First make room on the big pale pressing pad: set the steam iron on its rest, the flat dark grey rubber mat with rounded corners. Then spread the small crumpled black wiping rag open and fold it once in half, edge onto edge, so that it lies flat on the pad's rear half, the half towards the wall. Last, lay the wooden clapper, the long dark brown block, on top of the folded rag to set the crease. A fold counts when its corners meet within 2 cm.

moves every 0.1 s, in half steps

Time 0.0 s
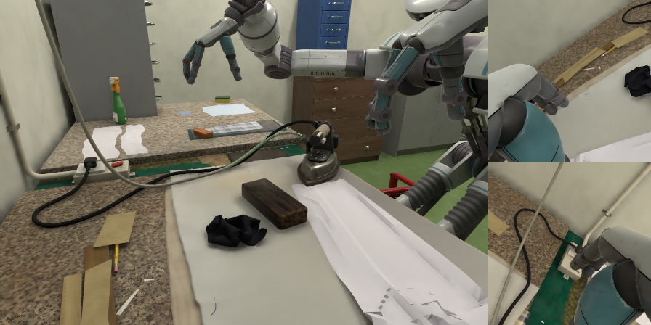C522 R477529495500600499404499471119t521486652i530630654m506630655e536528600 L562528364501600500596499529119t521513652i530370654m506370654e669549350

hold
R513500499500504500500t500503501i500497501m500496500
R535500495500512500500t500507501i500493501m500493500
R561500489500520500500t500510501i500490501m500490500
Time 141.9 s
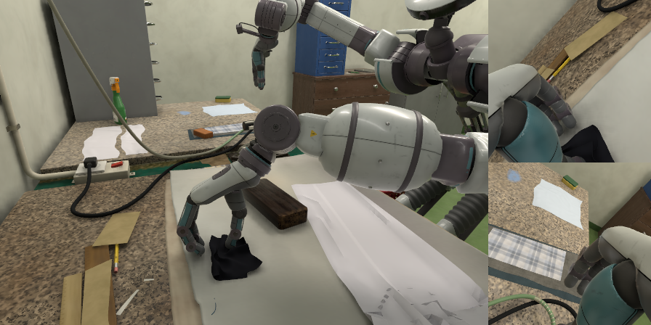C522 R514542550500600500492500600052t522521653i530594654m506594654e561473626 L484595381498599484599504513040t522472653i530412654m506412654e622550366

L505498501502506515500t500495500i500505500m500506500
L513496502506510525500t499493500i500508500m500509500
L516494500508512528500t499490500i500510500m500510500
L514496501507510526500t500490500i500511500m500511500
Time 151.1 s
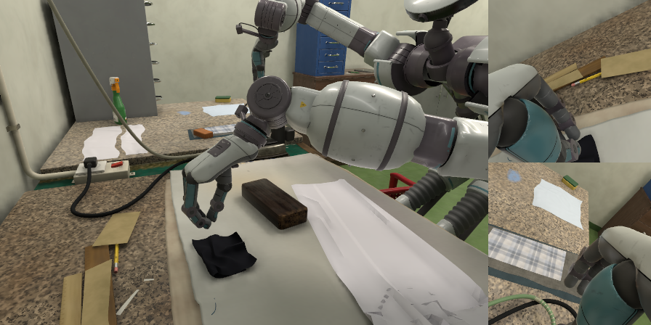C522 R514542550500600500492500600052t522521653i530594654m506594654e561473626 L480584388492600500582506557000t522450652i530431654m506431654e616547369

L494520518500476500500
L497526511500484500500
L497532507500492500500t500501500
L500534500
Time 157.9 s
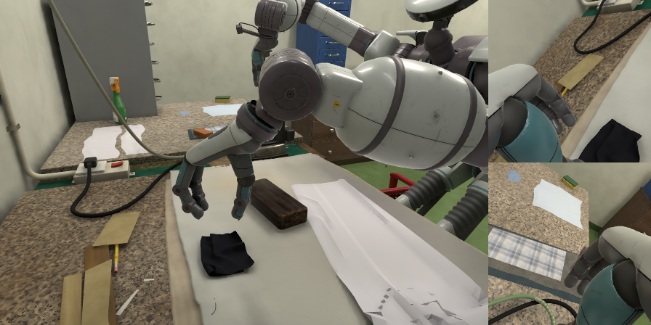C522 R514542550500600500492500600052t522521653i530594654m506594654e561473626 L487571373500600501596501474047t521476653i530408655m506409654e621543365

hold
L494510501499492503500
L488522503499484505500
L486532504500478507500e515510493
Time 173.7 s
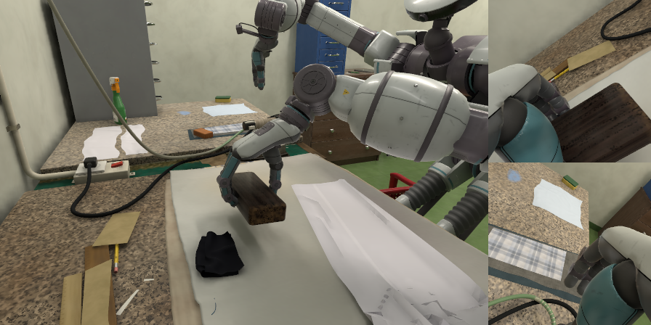C522 R514542550500600500492500600052t522521653i530594654m506594654e561473626 L501580401493600495595508530072t521490653i529398654m505398654e632547360

L444498415493518511500e503498498
L445498417493518511500
L445498417493518511500
L448498422495516510500
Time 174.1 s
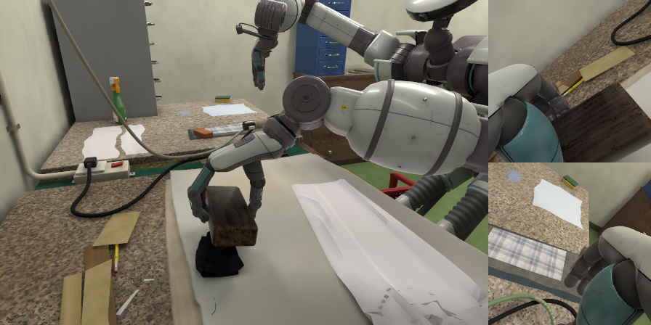C522 R514542550500600500492500600052t522521653i530594654m506594654e561474626 L488580384485599492597516516072t521490653i529398654m505398654e632547360

L460500438496514509500
L472504458498510508500
L487504478
L496500493
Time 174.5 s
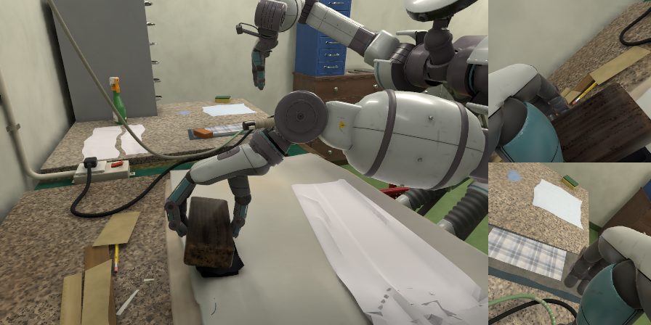C522 R514542550500600500492500600052t522521653i530594654m506594654e561474626 L482581374481598492598520508072t521490653i529398654m505398654e630548361

L500496500498500501500
L501496502498500501500
L500498500
L500508500e502498499
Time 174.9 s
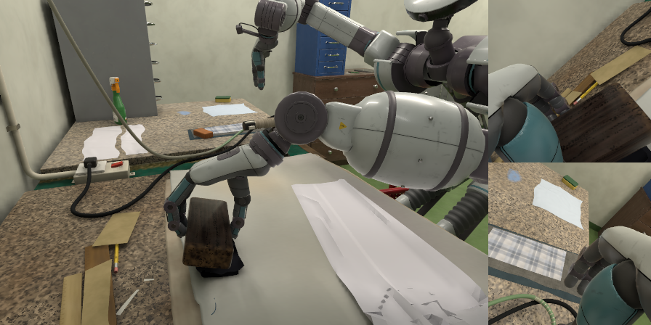C522 R514542550500600500492500600052t522521653i530594654m506594654e561474626 L481582374480598491597521508072t521490653i529398654m505398654e630548361

L500520500e502502499
L502524503e504506500
L507520508
L510510513
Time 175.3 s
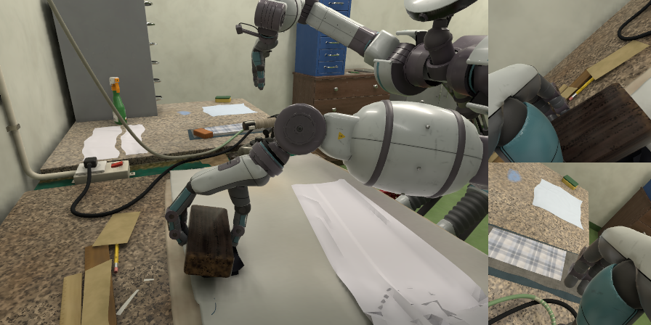C522 R514542550500600500492500600052t522521653i530594654m506594654e561473626 L482586374480598491597521508072t521490653i529398654m505398654e631549361

L514506512t500473497m501510498
L514502515
L513502513
L513502513
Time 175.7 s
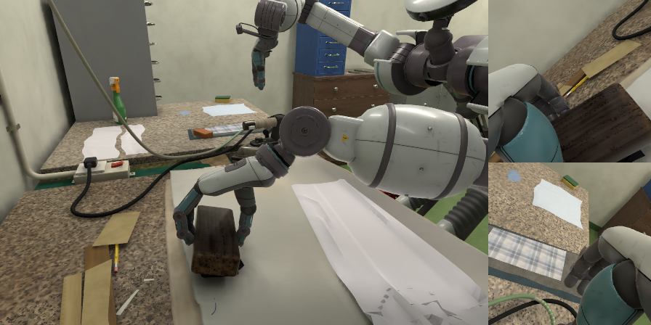C522 R514542550500600500492500600052t522521653i530594654m506594654e561473626 L484588377480598491597521508072t521490653i529398654m506398654e633550360

L512502512
hold
hold
L501496502
hold
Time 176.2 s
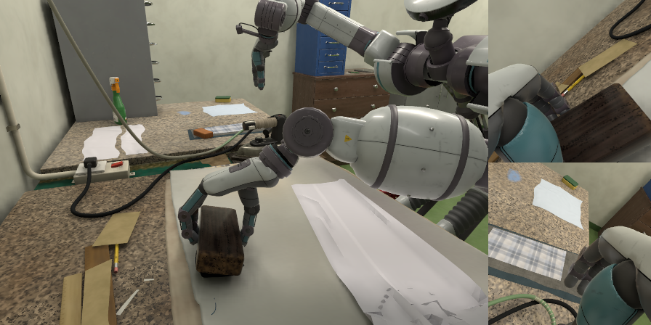C522 R514542550500600500492500600052t522521653i530594654m506594654e561473626 L486589378480598491597521508072t521490653i529398654m506398654e634550360

hold
hold
L500498500501500497500
L500500500502500496500
L498502501504500495500
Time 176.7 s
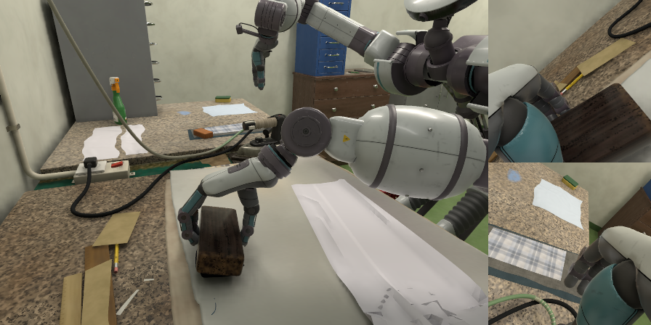C522 R514542550500600500492500600052t522521653i530594654m506594654e561473626 L486589379482598492598519508072t521490653i529398654m506398654e634550360

L499502498503500493500
L499500498501500495500
L500500500502500496500
L499502503504500495500
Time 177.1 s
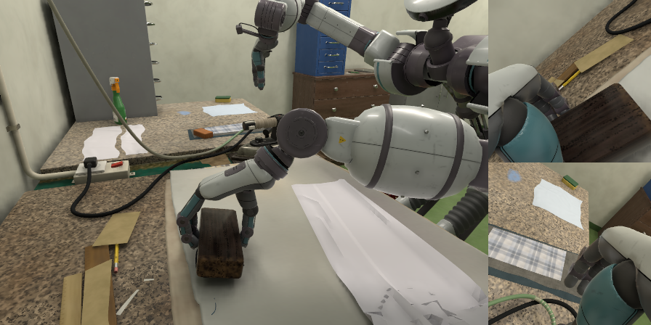C522 R514542550500600500492500600052t522521653i530594654m506594654e561473626 L486590378485599494598515509072t521490653i529398654m506398654e632550361

L498502501503498493500
L498500501503498493500
L500500500
L499502498502500496500
